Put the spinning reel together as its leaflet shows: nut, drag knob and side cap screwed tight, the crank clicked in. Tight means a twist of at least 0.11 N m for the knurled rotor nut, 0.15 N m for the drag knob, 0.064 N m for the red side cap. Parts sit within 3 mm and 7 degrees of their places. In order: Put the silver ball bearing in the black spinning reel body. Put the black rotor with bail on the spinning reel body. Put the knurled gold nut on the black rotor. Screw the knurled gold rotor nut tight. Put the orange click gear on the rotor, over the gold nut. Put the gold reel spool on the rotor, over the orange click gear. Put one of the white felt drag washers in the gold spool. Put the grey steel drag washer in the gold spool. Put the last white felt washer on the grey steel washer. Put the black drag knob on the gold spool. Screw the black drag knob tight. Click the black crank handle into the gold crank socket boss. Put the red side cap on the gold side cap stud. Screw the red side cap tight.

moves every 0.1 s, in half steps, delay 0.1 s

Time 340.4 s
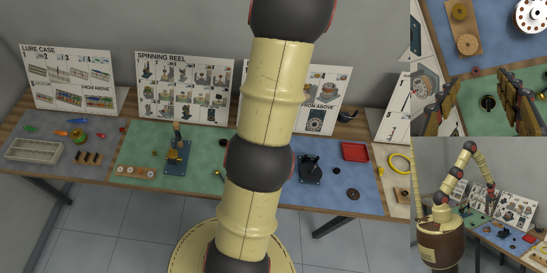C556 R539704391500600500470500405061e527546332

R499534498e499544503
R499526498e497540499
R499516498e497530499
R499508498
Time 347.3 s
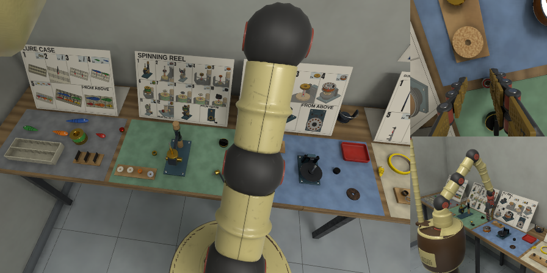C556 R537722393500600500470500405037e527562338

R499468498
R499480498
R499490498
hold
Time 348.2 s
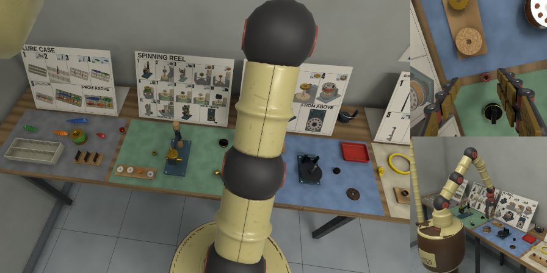C556 R537715393500600500470500405061e526558334

R491516490
R485530486
R482538485
R488534487
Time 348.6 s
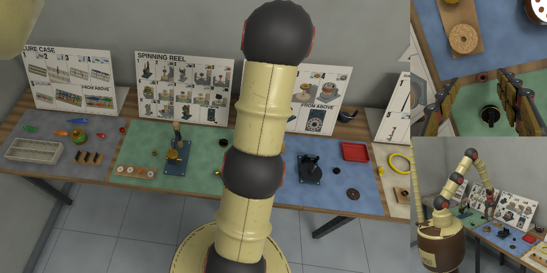C556 R535720391499600500470500405061e526560336

R493522492
R498510494
hold
hold
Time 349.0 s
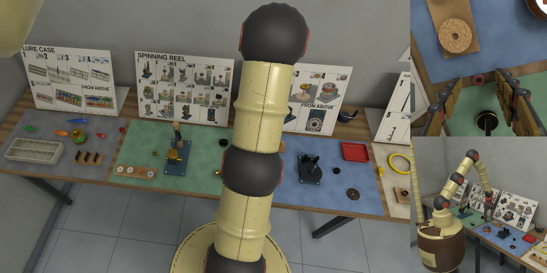C556 R534725390500600500470500405051e526563340

hold
hold
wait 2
R499500498
R499504498
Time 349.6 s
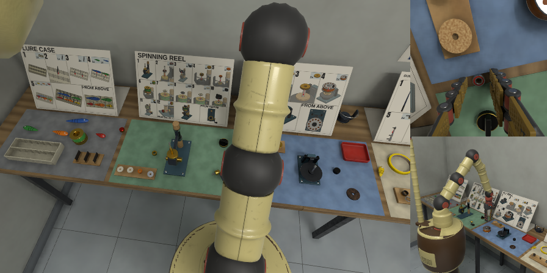C556 R534725390499600500470500405037e526563340

R499504498
R499504498
R499504498
R499504498
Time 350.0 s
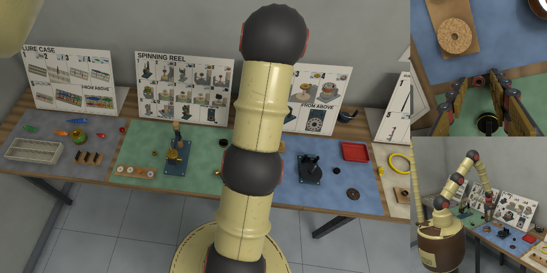C556 R534727390499600500470500405037e526564341

R499504498
R499504498
R499496498
hold
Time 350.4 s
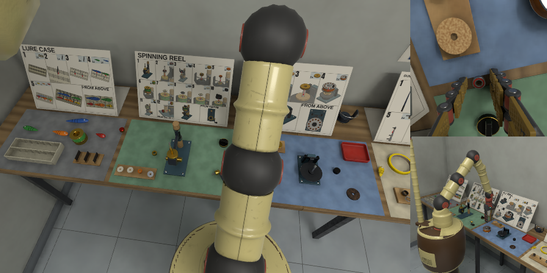C556 R534727390500600500470500405037e526564341

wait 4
R499498498500500500473
hold
hold
hold
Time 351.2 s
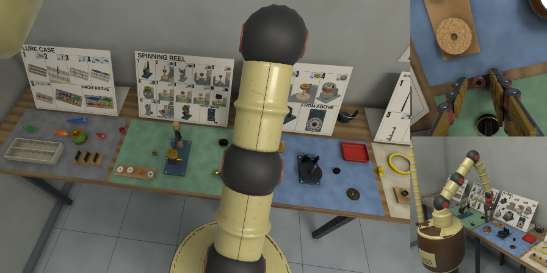C556 R534727390499600500470500405037e526564341

hold
hold
hold
hold
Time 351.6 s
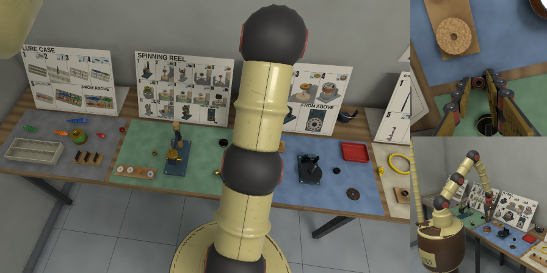C556 R534728390499600500470500405021e526564341

hold
hold
hold
hold
R497488499501498497500
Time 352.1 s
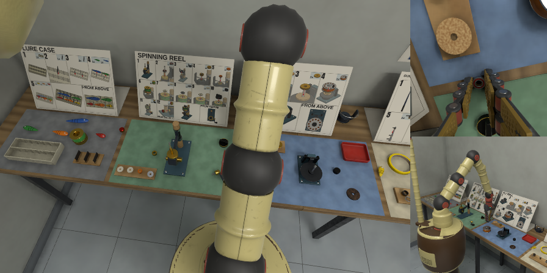C556 R534728390499600500470500405019e526564341

R495476497
R487456494503498495500
R477438488503496489500
R461420483505490482500
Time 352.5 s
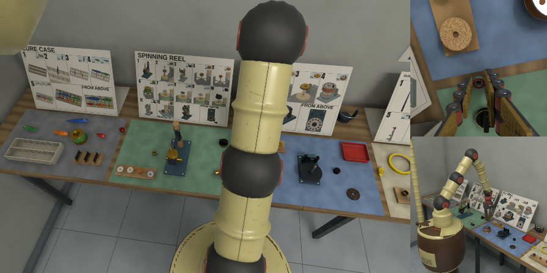C556 R532722389502600501472502404019e525561338

R445408478508484479500
R428406471513478475500
R415414464515474474500
R403426459514470479500
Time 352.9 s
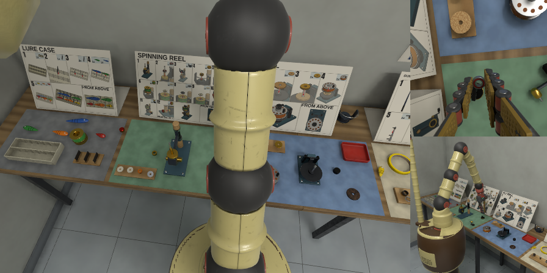C556 R520703384518598510486513402019e512548322

R397434459512466486500
R394442458508466493500
R392444457502470499500
R392444457494474506500
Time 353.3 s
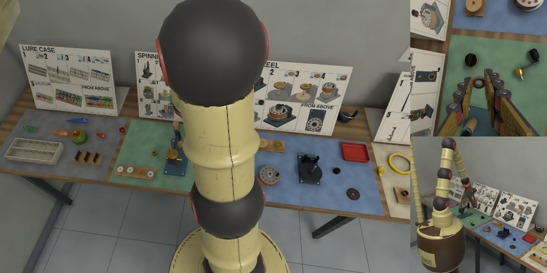C556 R498690376524594524510522403019e501540303

R392444459487478512500
R394450463478480522500
R396456464469482529500
R406466467464482532500
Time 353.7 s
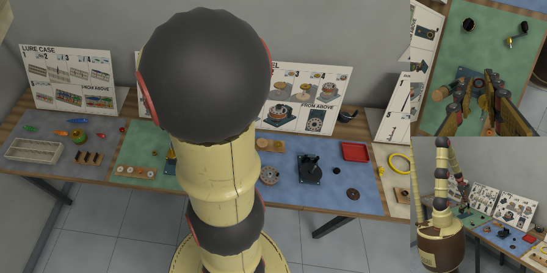C556 R475679367512598518524514404019e500536290

R422474472467484534500
R445486480476488529500
R466492486484492522500
R485496492
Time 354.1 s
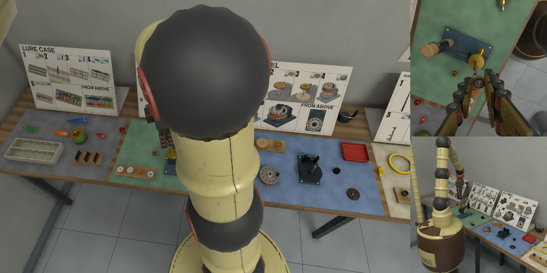C556 R461675362492600498532501405019e500536291

hold
R500496500499500503500
hold
hold
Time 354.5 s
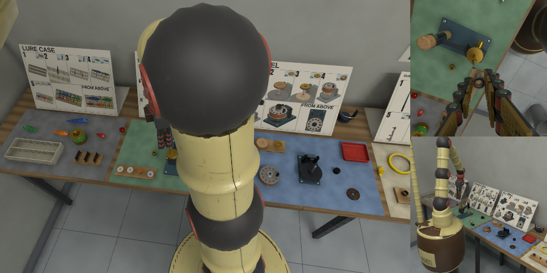C556 R459675362489599496533500406019e500536292

hold
hold
R506498498
hold
hold
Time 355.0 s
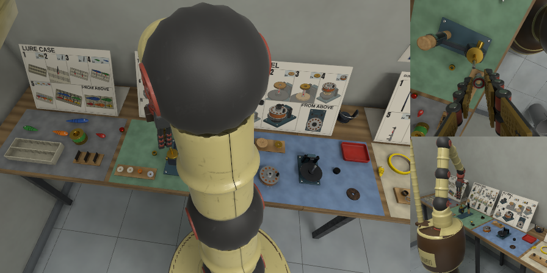C556 R460675362489599496533500406019e500536292

hold
R507500502
R513504508
R517514514
R518524515498500501500
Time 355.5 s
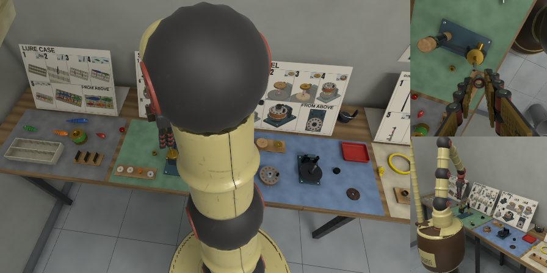C556 R461675363489599496533500406019e500537293

R512540511
R506548505
R504542499
R503526497
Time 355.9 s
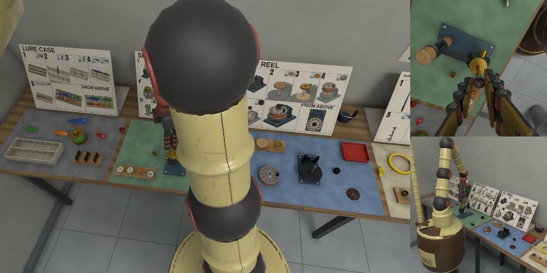C556 R463684366488599494533498406019e498539300

R503510497
hold
hold
hold
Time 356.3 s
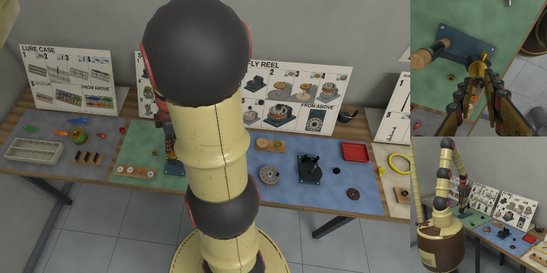C556 R463688365488599495533499406019e497540303

R502498499
R502502499500502500500
R502504499
R502502499
R502502499
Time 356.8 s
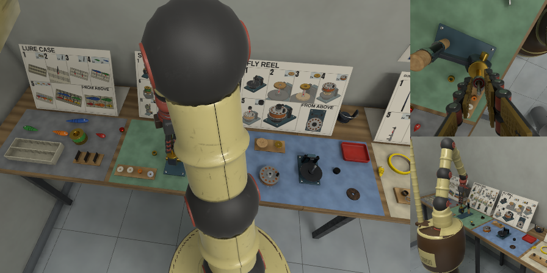C556 R463688365489599495532499405019e497541304

R501502497
R499504498
R501506497
R502508499
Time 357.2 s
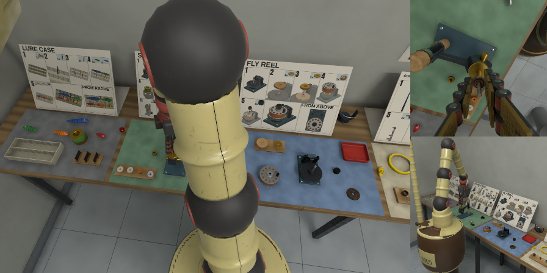C556 R463690365489599495532499405019e497541304

R502510499
R502508499
R501508497
R501508497
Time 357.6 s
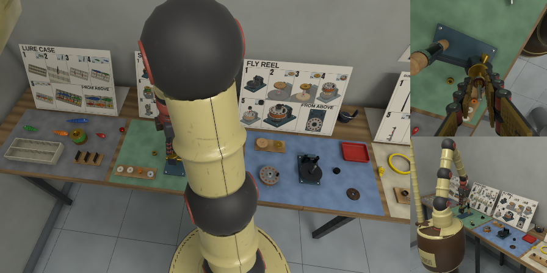C556 R463692365489599495532499405019e496542306

R499510498
R502508499
R502508499
R502508499
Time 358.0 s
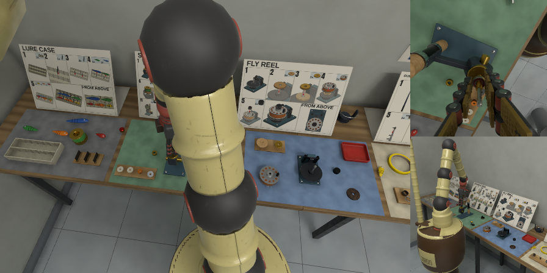C556 R463695365489599495532498405019e495543308

R501508497
R501508497
R501510497
R502508499
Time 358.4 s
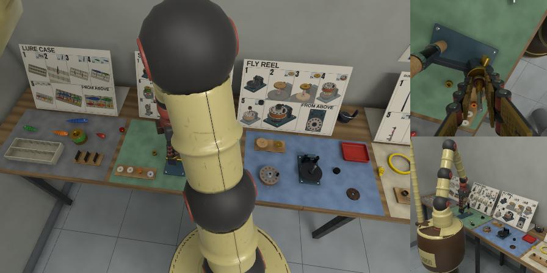C556 R463697365489599495532499405019e495544310

R502506499
R502504499
R501504497
R501506497
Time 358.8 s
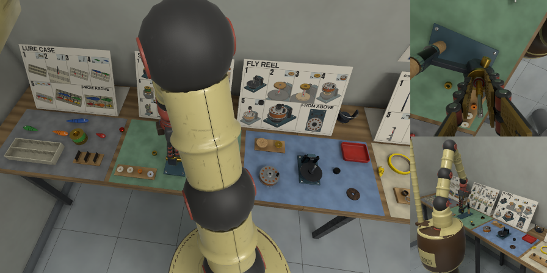C556 R463698365489599495532498405019e494544311

hold
hold
R502502499
R502500499501500502515
R501500497503500501511
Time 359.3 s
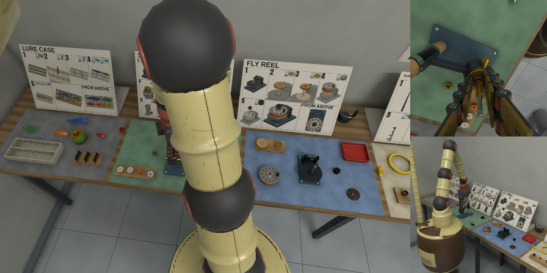C556 R463698365489599495532498405019e494544311

hold
hold
hold
hold
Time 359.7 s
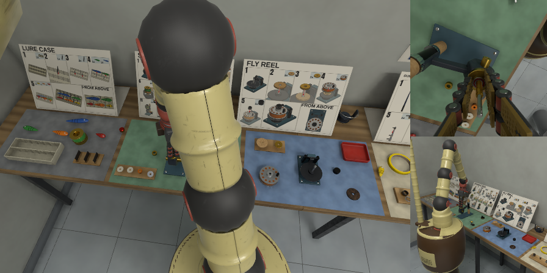C556 R463698365489599496532499405022e494544311

hold
R503498497
hold
hold
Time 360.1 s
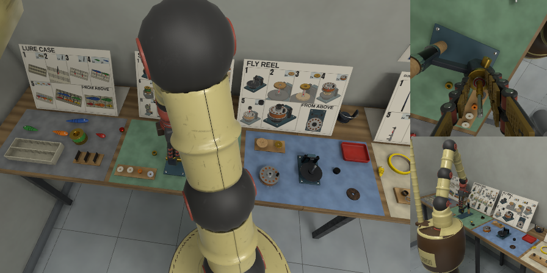C556 R463698366489599496532500405030e494544311

R503490497
R503476497
R502452499
R504432499499500503500
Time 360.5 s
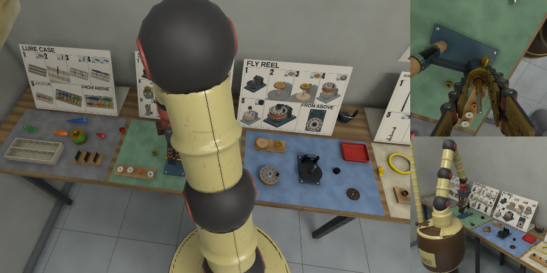C556 R463697365489599495532499405031e495543309

R511422501495506506500
R521424506493514511540
R534442514489526518540
R547464516486540528540
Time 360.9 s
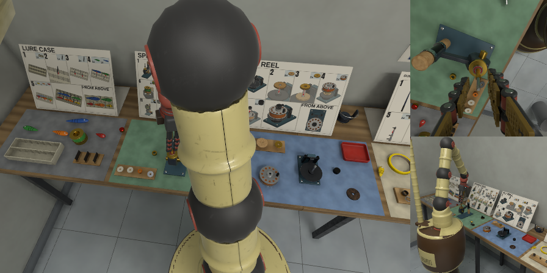C556 R465682366484599494528499404031e500539300

R563486520482554535540
R576498520481564540540
R584506519482574542540
R590508518481580540540
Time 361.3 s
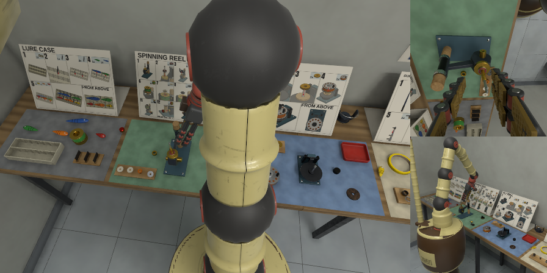C556 R477678370459591493493489401047e510539302

R597510513481586538540
R604508511479592534500
R613510506474594531500
R618510502469594529500
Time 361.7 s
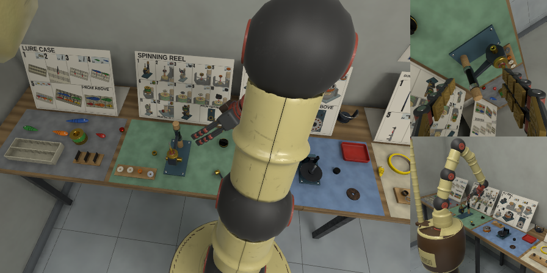C556 R497680374437576514442466425083e524541305

R622510501465592528500
R624510500460590527500
R626510500459586530500
R626510502459582530500
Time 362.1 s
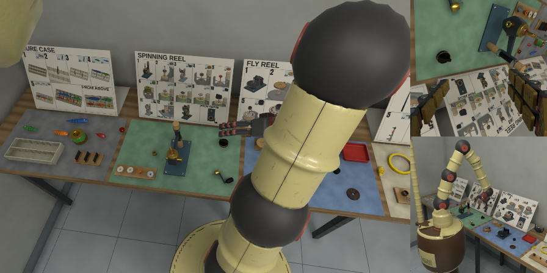C556 R523682375439569539422439486096e538543303

R629510509462578531500
R628508514465576534500
R627508516467574536500
R625508517468572538500
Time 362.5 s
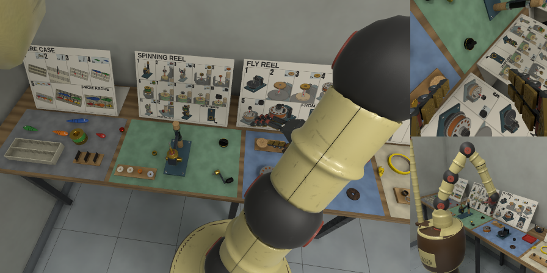C556 R551685377449568553449426545096e550546302

R626508519470570539500
R628508520475568540500
R628508520477564541500
R628508518477564541500
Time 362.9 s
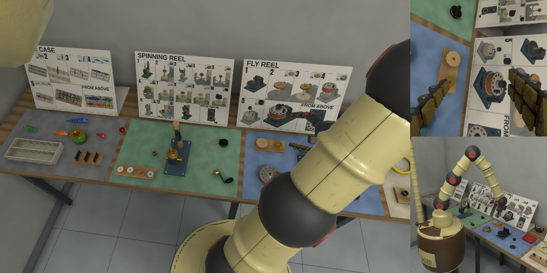C556 R578687381459566562502432574096e562552302

R628508518480562542500
R626506521482560542500
R626506521482558542500
R627506523482558542500
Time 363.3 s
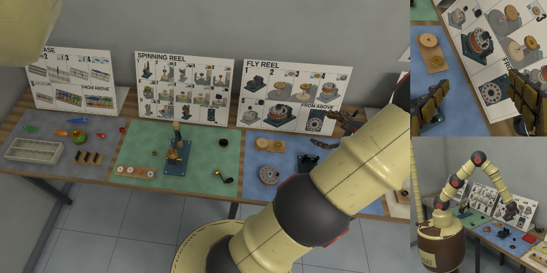C556 R605690385467565569554453570096e575560303

R627506523483558539500
R627506523484560536500
R619508525489558533500
R608512529494556527500
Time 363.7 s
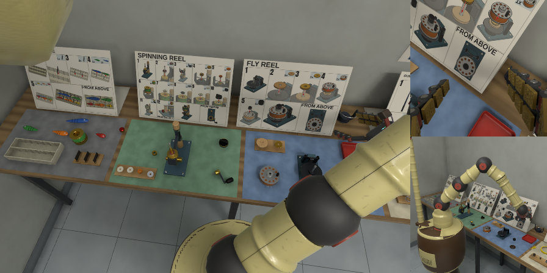C556 R632692389477565572588483543096e585569303

R585520536498546520500
R561528546502536512500
R531534551502522506500
R508532550501510502500
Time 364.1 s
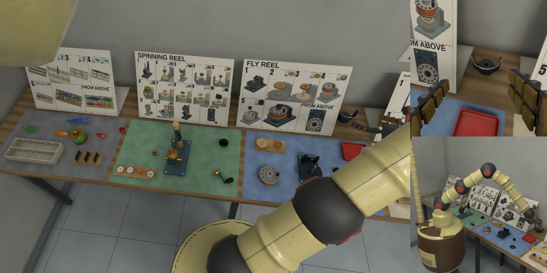C556 R652697396491564576599500512096e592578306

R497522537
R495514523
R495504510
R495498504
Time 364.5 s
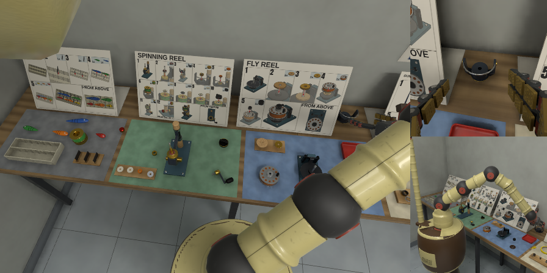C556 R653703404493564576600502508096e594583311

hold
hold
hold
hold
hold
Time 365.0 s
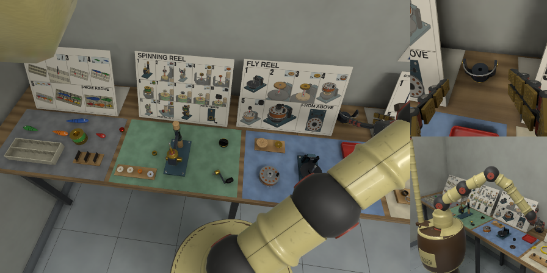C556 R653703405493564576600501508096e593583312

R495494497
hold
R496494499
R497496499
hold
R498498501
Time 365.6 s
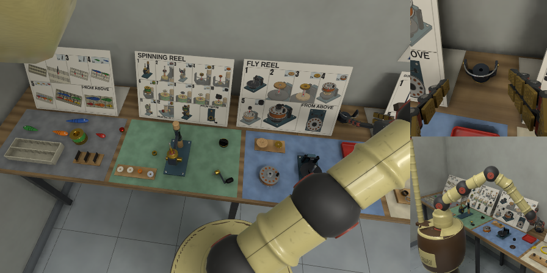C556 R652703405493564576600501508096e593583312

R498500507500502500500
R499506515499504498500
R498512528501506497500
R500518540501508497500
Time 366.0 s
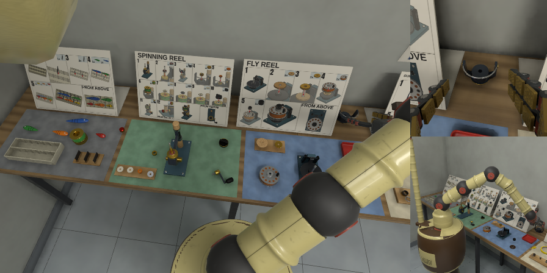C556 R652705407495565576600500506096e593584313

R499524544
R499526542500504500500
R498528540
R500526538
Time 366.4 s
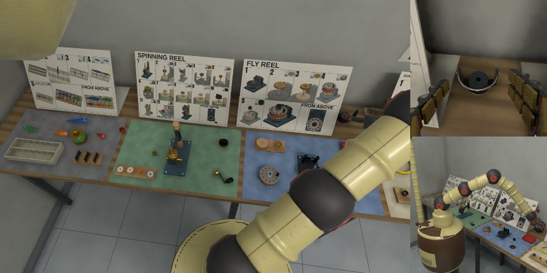C556 R652711417498564576600500503096e593589319

R498526532501502497500
R496522528
R497518524
R498514520
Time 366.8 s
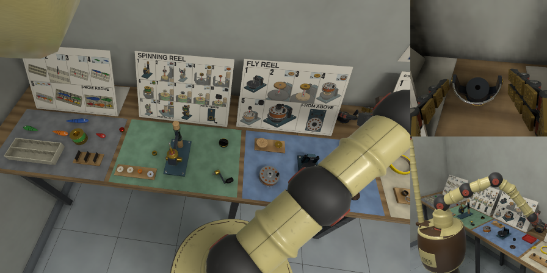C556 R652717424499564577600500502096e594596324

R499508515
R499502509
R498500501
hold
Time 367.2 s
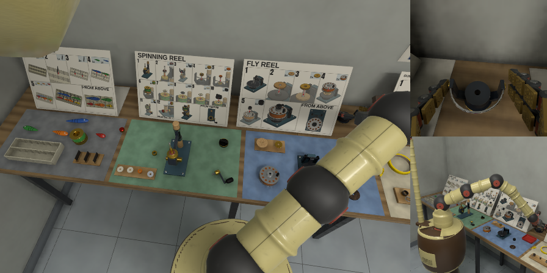C556 R652719427499564577600500502096e594599326

hold
R499494498500500500477
hold
hold
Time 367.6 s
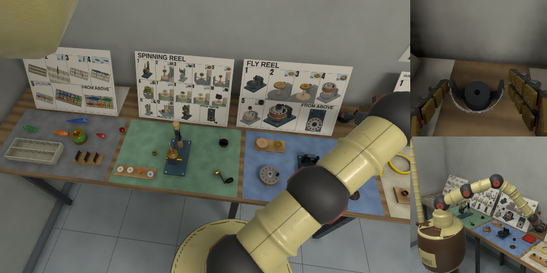C556 R652719427499564577600500502096e594600326

R497496497
hold
hold
hold
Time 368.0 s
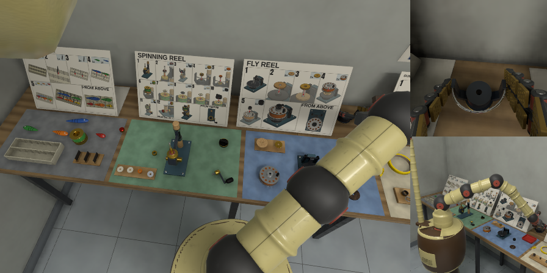C556 R652719427499564577600500502084e594599326

hold
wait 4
R501492497
R502486493
R503472484
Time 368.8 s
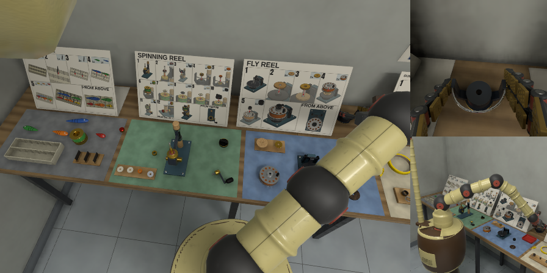C556 R653719427499564576600500502083e594600326

R505460469
R505446450
R505436436
R503430424
